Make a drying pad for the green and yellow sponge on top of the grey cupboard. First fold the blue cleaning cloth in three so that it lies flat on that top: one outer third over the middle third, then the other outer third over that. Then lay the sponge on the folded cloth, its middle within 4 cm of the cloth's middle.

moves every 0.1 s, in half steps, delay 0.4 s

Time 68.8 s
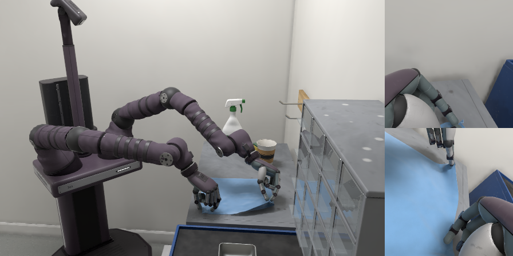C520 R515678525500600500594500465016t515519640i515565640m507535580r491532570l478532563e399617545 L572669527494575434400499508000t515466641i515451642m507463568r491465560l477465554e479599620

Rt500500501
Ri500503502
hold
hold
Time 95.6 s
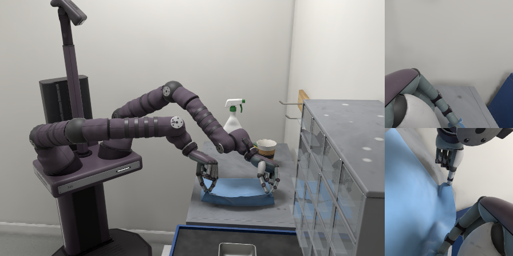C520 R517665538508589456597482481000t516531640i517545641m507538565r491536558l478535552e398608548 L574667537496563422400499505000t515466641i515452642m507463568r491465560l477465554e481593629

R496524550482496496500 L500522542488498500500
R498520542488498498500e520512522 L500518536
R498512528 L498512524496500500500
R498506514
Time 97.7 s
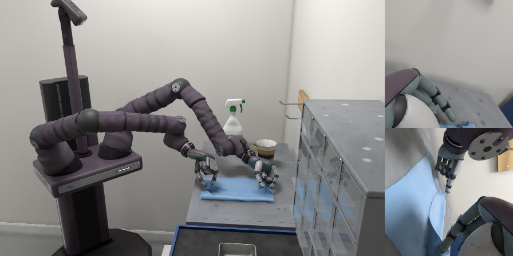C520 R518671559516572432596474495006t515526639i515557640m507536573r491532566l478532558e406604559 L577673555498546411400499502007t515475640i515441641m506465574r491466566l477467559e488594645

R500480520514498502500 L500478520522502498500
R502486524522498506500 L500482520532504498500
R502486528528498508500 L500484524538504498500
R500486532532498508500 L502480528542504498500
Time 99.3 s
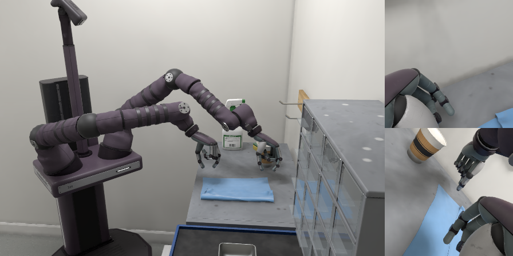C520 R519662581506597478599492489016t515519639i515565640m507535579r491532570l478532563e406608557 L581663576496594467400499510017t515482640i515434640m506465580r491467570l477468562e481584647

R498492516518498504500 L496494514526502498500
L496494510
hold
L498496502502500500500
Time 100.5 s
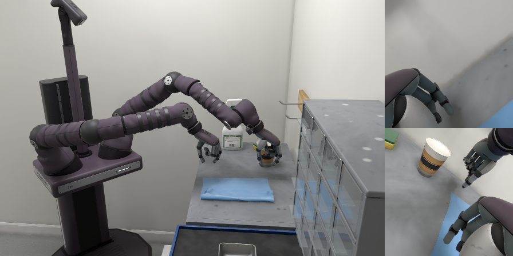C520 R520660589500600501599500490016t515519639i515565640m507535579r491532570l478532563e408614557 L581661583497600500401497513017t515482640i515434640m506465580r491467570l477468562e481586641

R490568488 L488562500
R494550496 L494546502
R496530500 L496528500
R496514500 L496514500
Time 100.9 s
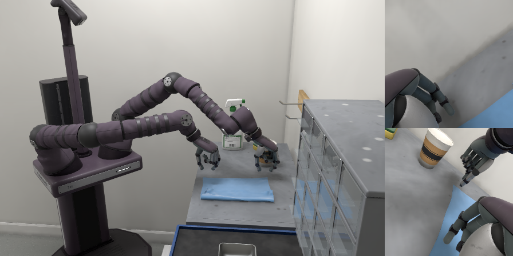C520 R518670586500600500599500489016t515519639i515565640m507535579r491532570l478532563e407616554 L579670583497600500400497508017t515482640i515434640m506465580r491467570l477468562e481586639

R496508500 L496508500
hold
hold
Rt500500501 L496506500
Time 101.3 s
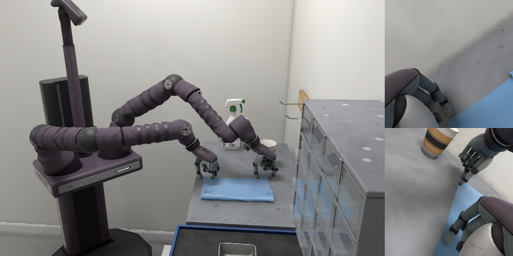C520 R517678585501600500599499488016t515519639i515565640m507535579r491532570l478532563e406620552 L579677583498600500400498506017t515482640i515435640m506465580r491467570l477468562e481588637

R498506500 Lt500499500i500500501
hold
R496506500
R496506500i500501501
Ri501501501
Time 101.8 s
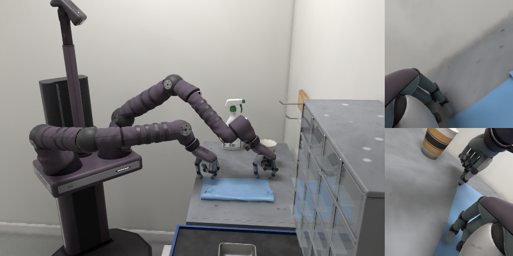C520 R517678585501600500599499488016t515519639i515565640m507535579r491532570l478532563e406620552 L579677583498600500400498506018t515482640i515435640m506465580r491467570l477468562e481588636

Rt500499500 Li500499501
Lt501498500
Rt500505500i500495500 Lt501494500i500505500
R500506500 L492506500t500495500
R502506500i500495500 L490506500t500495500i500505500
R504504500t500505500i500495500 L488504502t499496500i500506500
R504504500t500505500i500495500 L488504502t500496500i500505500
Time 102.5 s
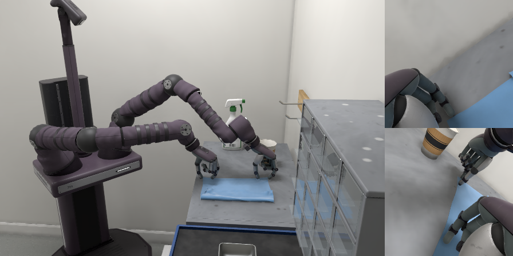C520 R517678585501600500599499488016t515519640i515565641m507535579r491532570l478532563e406620552 L579677583498600500400498506017t515482640i515435641m506465580r491467570l477468562e481588636

R504504500t500505500i500495500 L486506502t500496500i500506500
R502504498t500506500i500495500 L486506502t500495500i500506500
R504506498t500506500i500495500 L486506502t500495500i500506500
R504506498t500506500i500495500 L488506502t500495500i500506500
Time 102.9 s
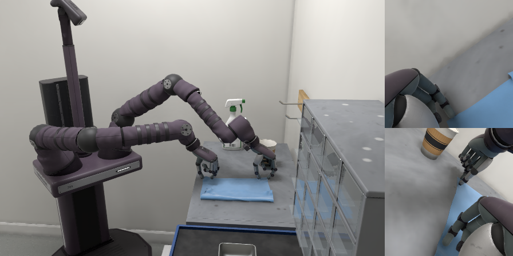C520 R518678585501600500599499488011t515522640i515561641m507535579r491532570l478532563e406620552 L578677583499600499400499506010t515476640i515439641m506465580r491467570l477468562e481588636

R504504500t500506500i500494500 L488506502t500495500i500506500
R504506500t500507499i500494500 L488506502t500495500i500506500
Rt500507499i500494499 Lt500495499i500507499
R500504500t500506499i500497499 L490506502t500494499i501507499
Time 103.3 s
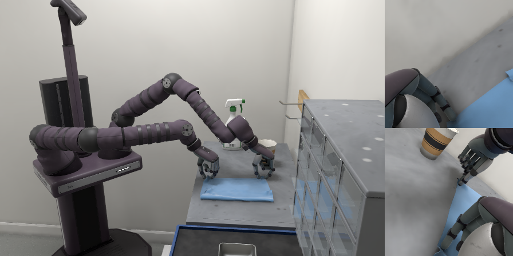C520 R519678585501600500599499488002t515527640i515555641m507535579r491532570l478532563e407621553 L577677583499600500400499506002t515472640i515444641m506465580r491467570l477468562e480586636

R500504500i500500499 L492504502i501506500
Rt500506500 L492504500t500495500i501506500
Rt500503499i500497499 L492506500t500498499i500503498
Rt501508497i501492497m500500498r500501498l500500498 Lt500492498i501510496m500500499r500500499l500500499
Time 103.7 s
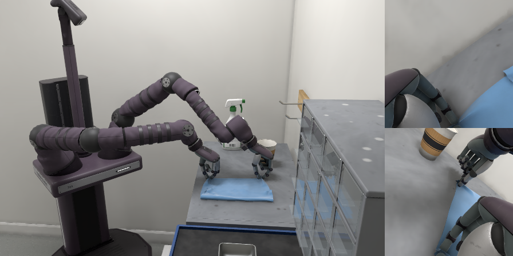C520 R520678585501600500599499488000t515533640i515549641m507535579r491532570l478532563e408621554 L576677583498600500400498506000t515467640i515451641m506465580r491467570l477468562e479586637

Rt501513495i502486495m500500496r500500496l500500497 Lt501486496i503515493m500500496r500500496l500500497
Rt501515495i502486494m500500496r500500496 Lt501483495i503518492
R498504500m500500496r500501496l500501497 Lm500500496r500500496l500499497
Rm500500496r500501496l500501497 L494506500m500500496r500499496l500499497
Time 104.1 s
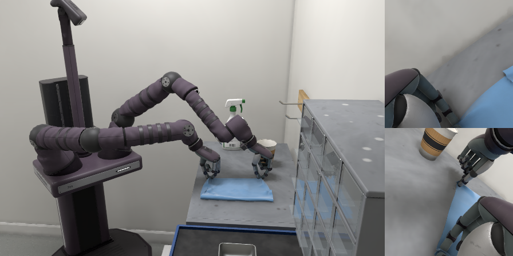C520 R521678585501600500599499488000t515534640i515551641m507535580r491532570l478532563e408621554 L575677583498600500400499506000t515467641i515452642m506465580r491467570l477468562e479585637

Rm500500496l500501497 Lm500500496l500499497
Rm500500496r500501497l500501497 Lm500500496r500499497l500499497
Rm500500496r500501497l500501497 Lm500500496r500499497l500499497
Rm500500496r500501497l500501497 Lm500500496r500499497l500499497
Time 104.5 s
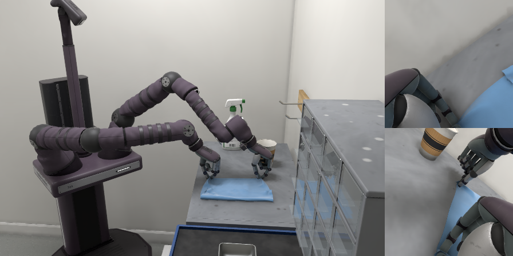C520 R521678585501600500599499488000t515534640i515549640m507535575r491532566l478532559e408621555 L575677583498600500400498506000t515466640i515452642m507464576r491467566l477468559e479585637

Rm500501496r500501497l500501497 Lm500500496r500499497l500499497
Lm500499496r500499497l500499498
Rm500502498r500502498l499501499 Lr500499498l500499499
Rl499501499 Lm500499498r500499499
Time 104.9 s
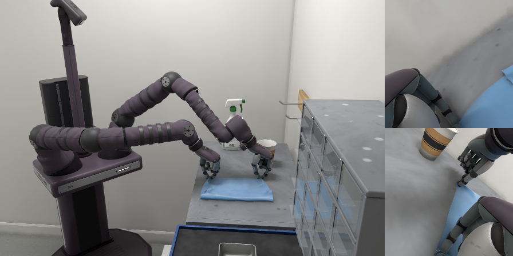C520 R521678585501600500599499488000t515534640i515549640m507535570r491534561l478533555e408621555 L575677583498600500400498506000t515466640i515452642m507464572r491466562l477466555e479585637

R498502498 L494504500
R496490490508506496500 L494490494508506500500
R494474480518510490500 L492474484514514498500
R492460466528516484500 L492458470522522494500
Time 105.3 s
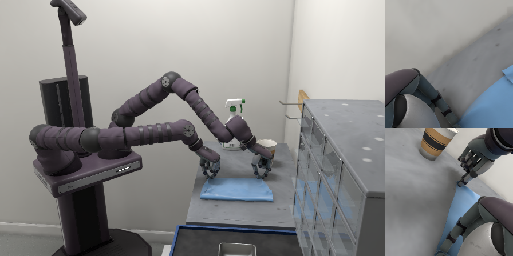C520 R521678585501600500599499488000t515534640i515549640m507537566r491536558l477535552e408621555 L575677583498600500400498506000t515466640i515452642m507463567r491464558l477465552e479585637

R490452460532518480500t502515495 L490448462524526492500
R490456460532518482500 L492454462526526492500
R490466464530516484500 L494462464522524492500
R492476476522510488500 L496476476516516494500
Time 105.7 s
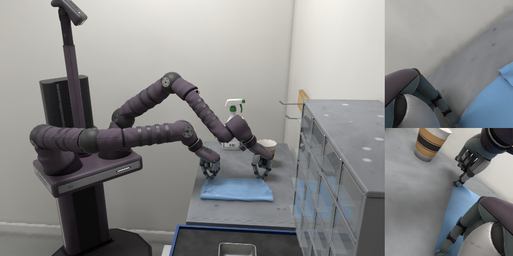C520 R521676583504600506599497485000t514534640i515549640m507538566r491536558l477535552e407621553 L575675582499600504401498511000t515466640i515452642m507462566r491464558l477465552e479585636

hold
hold
hold
hold
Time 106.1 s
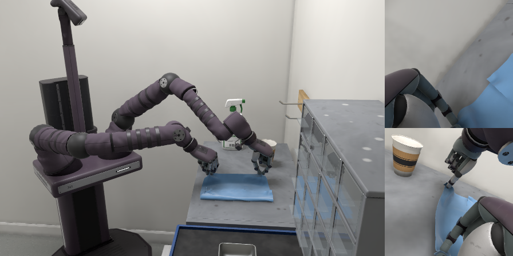C520 R520669578516596523596491474000t514534640i515549640m507538566r491536558l477535552e400622544 L574668576505598518403501525000t515466640i515452642m507462566r491464558l477465552e477586633

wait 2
R494494484508504494500 L498490482506508496500
R490488466516508486500 L498484462512514492500
R484484446526512480500 L496478440520522488500
R480482438530514476500 L494480430524526484500
R480490434532514474500 L492486424526530482500
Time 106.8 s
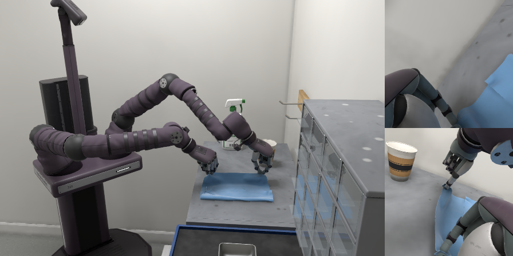C520 R520668577518595526596490472000t514534640i515549640m507538566r491536558l477535552e397623541 L574667575507598520404501527000t515466640i515452642m507462566r491464558l477465552e477586632

R480496432532514470500 L490496424526530482500
R482510428530514470500 L488506424524528482500
R482518428530512470500 L488514428522524482500
R486524432526510474500 L488522432518522484500
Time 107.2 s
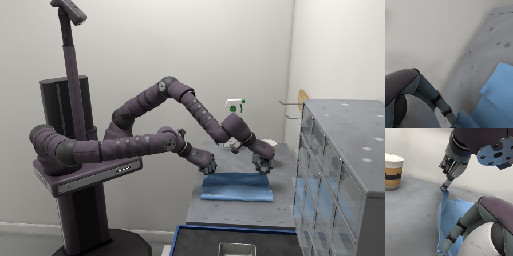C520 R519666570528589535592484465000t514534640i515549640m507538566r491536558l477535552e390627535 L575664567514595528407503537000t515466640i515452642m507462566r491464558l477465552e476589626

R488528438520508478500 L490526440514518486500
R492526448514506482500 L492526448510514490500
R494524456510506488500 L496522458506510492500
R496516472 L496514472
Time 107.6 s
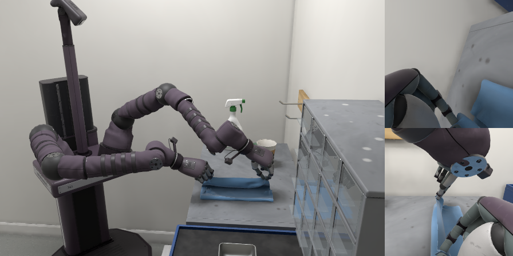C520 R517666559546576547586476455000t514534640i515549640m507538566r491536558l477535552e379637527 L574664555529588538415506552000t515466640i515452642m507462566r491464558l477465552e474595617

R496506486504502496500
hold
hold
hold
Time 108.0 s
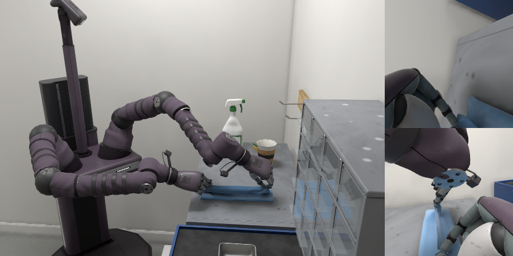C520 R516670549556565552581471449000t514534640i515549640m507538566r491536558l477535552e374650525 L573669545538583541421507560000t515466640i515452642m507462566r491464558l477465552e473602610

hold
hold
L498498502
hold
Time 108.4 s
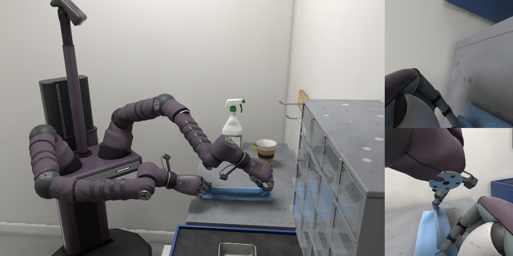C520 R516671547557563552580471447000t514534640i515549640m507538566r491536558l477535552e373652525 L573670543540582541421508561000t515466640i515452642m507462566r491464558l477465552e472603609

Rt502514496i502487495 Lt501484495i503517492
R496496498t501506498i501496497m500499502r500498503l501499503 L500498498t501493497i502507495m500500502r500501503l500501502
R494494494t501492499i500509499m499498509r500496508l501497507 L500496492t500508499i501491498m500501506r500502506l500502505
R490494486t501483500i500517500m499499509r500499509 L504496484t500517500i500482499m500502508r500504512l501504508
R488492480t501481501i500518501m500499506r500499507l500499506 L504492478t499519500i500480500r500503509l501503507
R486486474t500489501i500511501m500500503r500499505l500499505 L506488474t500511500i500488501m499500507r500501506l500501505
R486480472t500496500i500503500m500499505 L504482472m499501506
R488474472r500499502 L502474476
R492474478 L500470480
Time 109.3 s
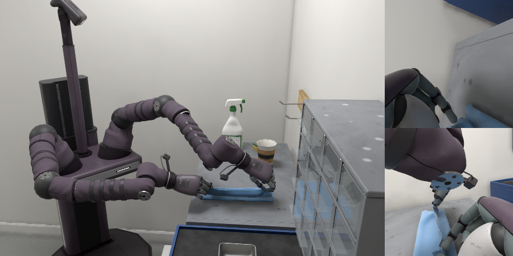C520 R516670546557563552580471447004t515527639i515557640m507536573r491533565l478532558e372653525 L573669542540582541421508561004t515473639i515444640m507464572r491467564l478467557e473605608

R496478486 L498476490
hold
hold
hold
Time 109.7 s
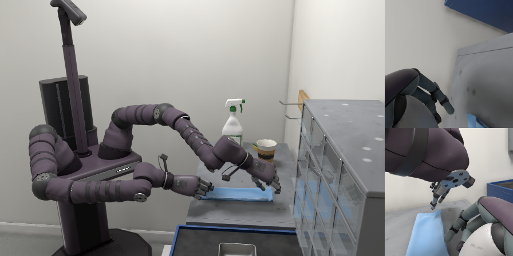C520 R514668542557563552580471448020t515516640i515568640m507535579r491532570l478532563e370653524 L575667537539582541421507561021t515484639i515432641m506465579r491468570l478468562e472614604

hold
hold
L496496504
L496496506
hold
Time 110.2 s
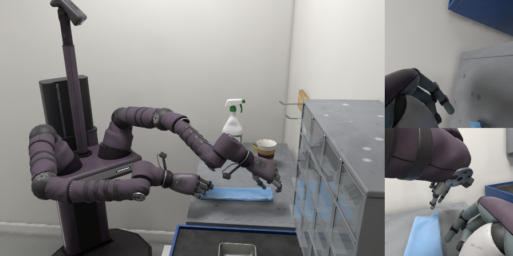C520 R513666540557563552580471447020t515516640i515568640m507535580r491532570l478531563e370653524 L575665536540582541421508561020t515484639i515432641m506465580r491468570l478468562e472617602

hold
hold
hold
R494476500 L496476506t500507500i500494500
R488454498498500502500 L496452512498498498500t500519500i500482500
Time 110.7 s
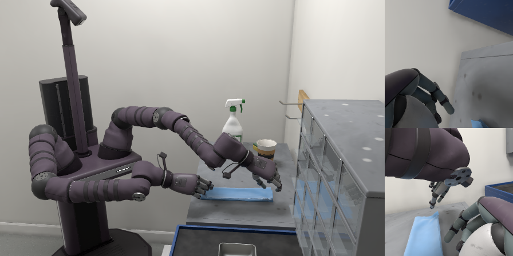C520 R513666540557563552580471447020t515516640i515568640m507535580r491532570l478531563e370653524 L575664536540582541421508561020t515484639i515432641m506465580r491468570l478468562e472616603

R466432490492504510500 L496432538496492498500t500529500i500471500
R444428484486508520500 L496432572492482496500t500530499i499466500e492396542
R422432474482512528500e448380478 L498442606490474496500t500521498
R410440468480514532500e442382484 L500454628486470496500t500512497i500489499e486382568
R406448464478516534500e444386494 L500466636486468498500
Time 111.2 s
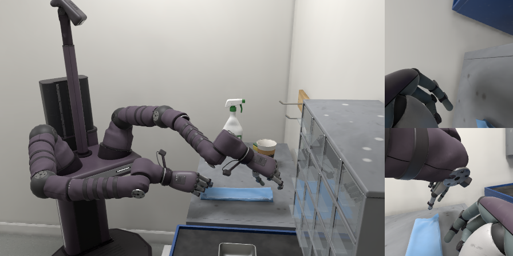C520 R512662539557564552580471448020t515516640i515568640m507535580r491532570l478531563e370651524 L575660537540582541421508561039t515497640i515420641m506465580r491468570l478468562e472615603

R406450462478516536500e450388502 L498466636486468496500t500502499
R408454464476516536500e454394510 L494468634486468496500
R410452464476516536500e460404516 L494466634486468496500
R410452464476516536500 L498464634486466498500
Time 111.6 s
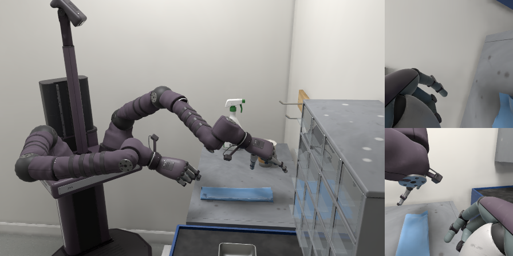C520 R500652534549577541580478444020t515516640i515568640m507535580r491532570l478531563e362632520 L575651554536584541414514548080t515523638i515391641m506465580r491468570l478468562e470596612

R410452464478516536500 L500460634486466498500
R408452464478514536500 L500458634488466496500
R406452464478514536500 L498458634488468496500
R406454466478514536500 L498462634488466496500
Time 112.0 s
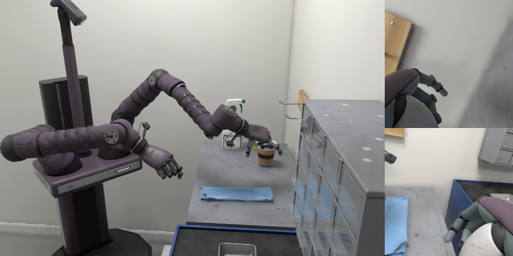C520 R483645527536590526578487439020t515516640i515568640m507535580r491532570l478531563e353613521 L575646576531587539407519530081t515524637i515391641m506465580r491468570l478468562e467580625

R412458466478514534500 L500468634488466496500
R426466472482512530500 L504480634488462496500
R444474478486510522500 L510494634490458496500
R464484488492506514500 L516510628492454498500
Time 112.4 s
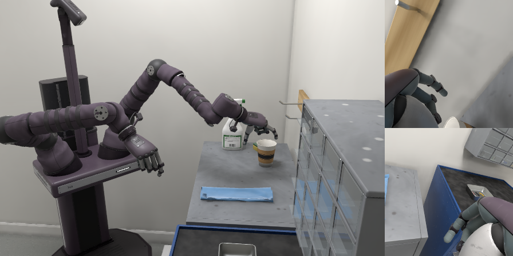C520 R467637520518598512574494433020t515516640i515568640m507535580r491532570l478531563e347599526 L575639599525589538403523510081t515524637i515391641m506465580r491468570l478468562e464571636

L522524622494454500500
L530534616492456506500
L538540614486460510500
L546546608480464516500
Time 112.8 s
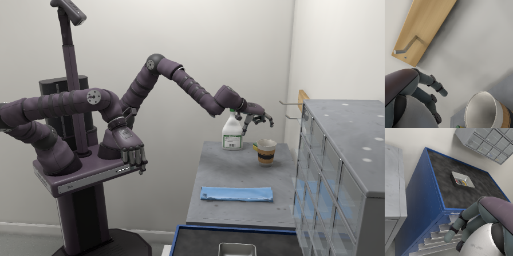C520 R454632515503600501569499428020t515516640i515568640m507535580r491532570l478531563e343589531 L576637621519591536404525486081t515524637i515391641m506465580r491468570l478468562e462566646

L552546602474470520500
L556546594472476524500
L558546586470480524500
L550540574474484520500
